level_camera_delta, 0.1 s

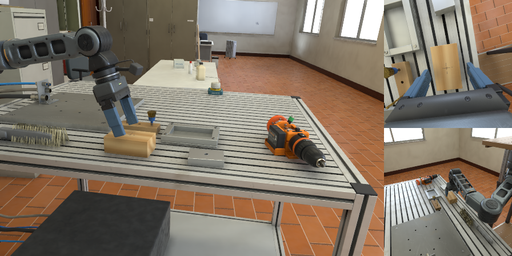R -163 271 761, 33 94 -6, -16 0 -99, 88. Camera 343, 1 33 94, 100 -4 0

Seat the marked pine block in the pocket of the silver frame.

R494498504500501499500
